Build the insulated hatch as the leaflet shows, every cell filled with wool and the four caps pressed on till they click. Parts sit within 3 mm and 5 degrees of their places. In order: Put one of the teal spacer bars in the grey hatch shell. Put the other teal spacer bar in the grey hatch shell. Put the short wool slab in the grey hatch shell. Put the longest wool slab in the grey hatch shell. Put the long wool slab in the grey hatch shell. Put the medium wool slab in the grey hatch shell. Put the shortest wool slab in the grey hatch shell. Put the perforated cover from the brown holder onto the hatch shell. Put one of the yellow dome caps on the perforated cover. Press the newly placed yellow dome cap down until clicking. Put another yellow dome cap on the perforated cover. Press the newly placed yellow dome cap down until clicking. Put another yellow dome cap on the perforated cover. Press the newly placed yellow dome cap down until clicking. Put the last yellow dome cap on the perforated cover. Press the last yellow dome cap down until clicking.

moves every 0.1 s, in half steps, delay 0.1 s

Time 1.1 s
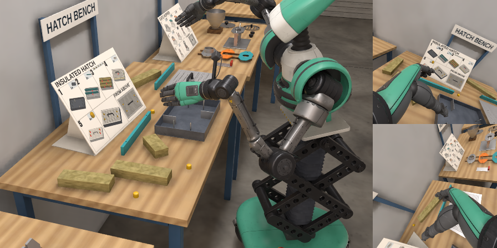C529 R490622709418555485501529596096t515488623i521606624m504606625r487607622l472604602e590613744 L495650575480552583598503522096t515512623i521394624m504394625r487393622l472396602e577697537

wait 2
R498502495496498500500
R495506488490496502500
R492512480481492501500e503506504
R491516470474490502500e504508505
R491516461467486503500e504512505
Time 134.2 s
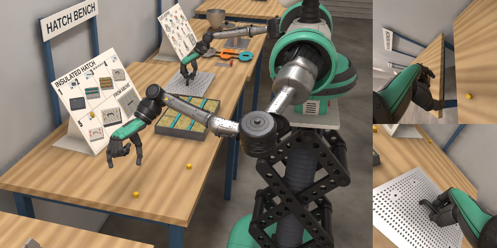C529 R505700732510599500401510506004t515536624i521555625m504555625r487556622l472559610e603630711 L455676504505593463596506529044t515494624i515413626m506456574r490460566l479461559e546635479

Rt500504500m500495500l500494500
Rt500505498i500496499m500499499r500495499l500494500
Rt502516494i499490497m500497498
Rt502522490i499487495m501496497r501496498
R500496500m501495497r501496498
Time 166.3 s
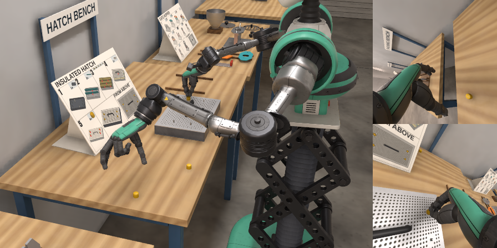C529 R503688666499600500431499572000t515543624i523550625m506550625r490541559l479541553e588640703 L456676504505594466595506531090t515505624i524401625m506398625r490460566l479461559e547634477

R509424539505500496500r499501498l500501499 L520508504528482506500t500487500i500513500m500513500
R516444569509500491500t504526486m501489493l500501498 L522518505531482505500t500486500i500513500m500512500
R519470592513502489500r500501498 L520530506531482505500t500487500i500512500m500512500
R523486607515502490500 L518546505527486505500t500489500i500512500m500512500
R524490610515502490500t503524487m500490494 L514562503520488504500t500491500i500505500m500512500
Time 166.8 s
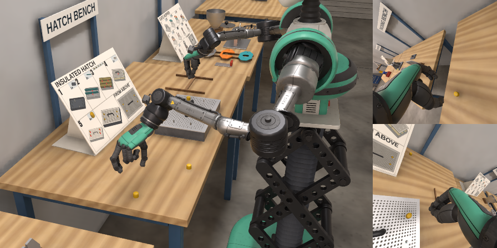C529 R507674682505600507431498573000t515548622i524551626m505546623r490543557l478542551e594631709 L461682506502600492589502546047t515483624i524423625m506418625r490460566l479461559e553631473

R525494608515502490500 L509568500512492502500t500498500i500505500m500510500
R523498607515502490500 L504560502506496501500t500498500i500503500m500505500
R522502609515502488500 L502536501i500502500m500501500
R524506610515502488500e535476511 L500514500t501488498i499506499m500504499r500500498l500499498
R524508610515502490500e531476510 Lt500499500i500501500m500501500r500500501l501500500
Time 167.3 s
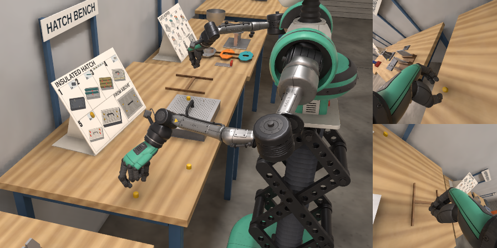C529 R514673710516597520432496573000t515548622i524551626m505546623r490543556l478542551e605624713 L462695507501600500587499550032t515477624i524430625m506429625r490460566l479461559e555635473

R524510605516502491500e526482507 Lt501492498i500504499m500505499r500500499l501500499
R521510593514502491500 Lt500504501i500498501m500499501r500500501l500500501
R516508572510500494500 L500498500
R510504541506500497500
R503500515 Li500499500
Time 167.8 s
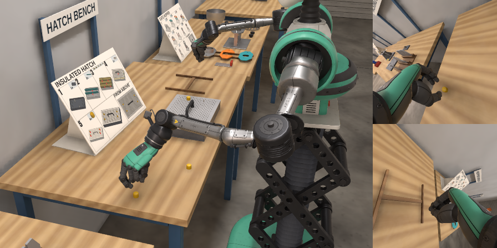C529 R519676734523593530432493573000t515548622i524551626m505546623r490543556l478542551e609621714 L462695507501600500587499550028t515474624i523431626m506431626r490460566l478461559e555635473

hold
hold
R501500498
hold
hold
L501524503
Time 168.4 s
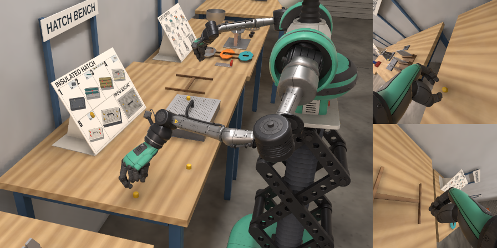C529 R519676735523592530432493573000t515548622i524551626m505546623r490543556l478542551e609621714 L462695507501600500587499550029t515475625i523431626m506431626r490460566l478461559e555635473

L500546504
L498554504
L499546502
L500534500
L503520499
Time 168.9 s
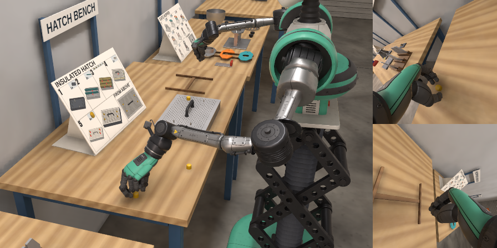C529 R519676735523592530432493573000t515548622i524551626m505546623r490543556l478542551e609621714 L462706508501600500587499550029t515475625i523431626m506431626r490460566l478461559e555641476

L502510501
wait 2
L500500500
L500498500t500501500m501500500
L500496500
hold
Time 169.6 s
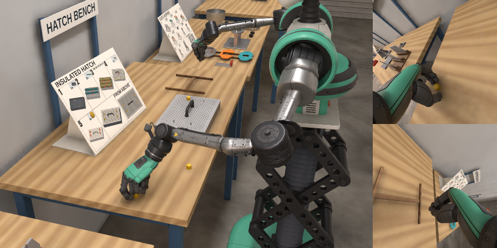C529 R519676735523592530432493573000t515548622i524551626m505546623r490543556l478542551e609621714 L462707508501600500587499550030t515476624i523431626m507431626r490460566l478461559e555641476

hold
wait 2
Lt500495500i500506500m499505500
Lt500490500i500511500m499511500
Lt500497499i500502499m500502499
Lt500493498i500504498m500503498r500500499l501500499
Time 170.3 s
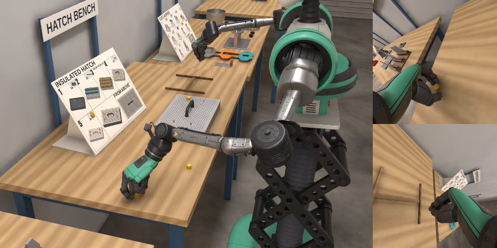C529 R519676735523592530432493573000t515548622i524551626m505546623r490543556l478542551e609621714 L462707508501600500587499550016t515470625i524438626m506438626r490460566l478461559e555641476

Lt500497500i500505500m500505500r499500500l501500500
Lt500499501i500503501m500503501r500500501
Lt500503501i500499501m500499501r500500501
Lt501497499i500500499m500499499r500500499
Lt501492497i499503498m500502498r500500497l500500498
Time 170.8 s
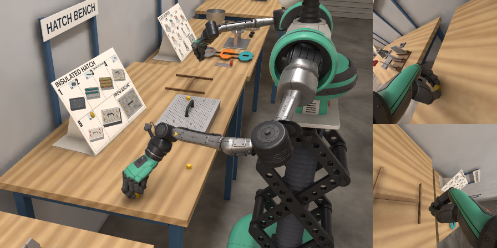C529 R519676735523592530432493573000t515548622i524551626m505546623r490543556l478542551e609621714 L462707508501600500587499550015t515469624i524439626m506439626r490460566l479461559e555641476

Lt501487497i499507498m500507498
L500494500t500493499i499505499m500505499r500500497l501500497
L500482500r500500497
L500462500t500493498r500500497l501500498
L500442500i500503499r500500497l500500498e497464485
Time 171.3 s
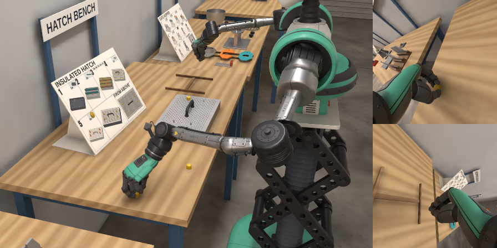C529 R519676735523592530432493573000t515548622i524551626m505546623r490543556l478542551e609621714 L462704508501600500587499550011t515467624i523441625m506441625r490460562l479461556e555639475

L501424498e496458482
L500416500r500499497l500500498e498458483
L500418500t501491497l500499498e498466487
L498426499t501490497i499504499m500504498r500499498
L500446500m500505498r500499498l500499499
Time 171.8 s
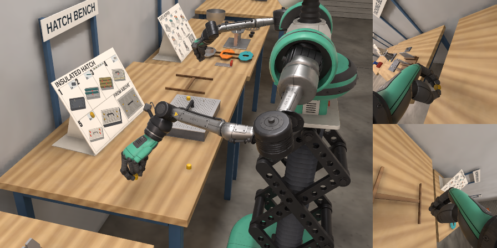C529 R519676735523592530432493573000t515548622i524551626m505546623r490543556l478542551e609621714 L462685508500600500587500550010t515466624i524441625m506440625r490459558l479460553e554630472

L500472500l500499499
Lt501490497i499505498r499499499l500499499
Lr499499499l500499499
Lr500498499
Li499504499
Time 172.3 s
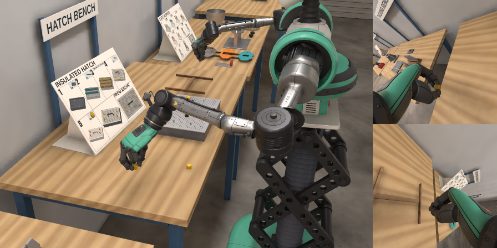C529 R519676735523592530432493573000t515548622i524551626m505546623r490543556l478542551e609621714 L462680508501600500587499550010t515466624i524442625m507440625r490458556l478458551e554628471

Lt501493498i499502499m499504498
hold
hold
Li500504499m500503499
hold
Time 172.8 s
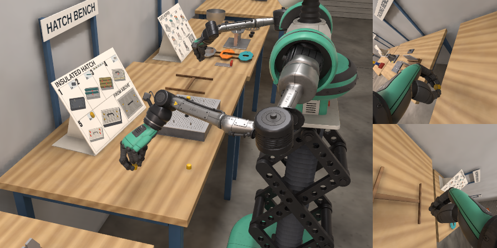C529 R519676735523592530432493573000t515548622i524551626m505546623r490543556l478542551e609621714 L462680508501600500587499550010t516466624i523441625m506441625r490457556l478458551e554628471

hold
hold
hold
L508496527501508507500
L519492558500514513500
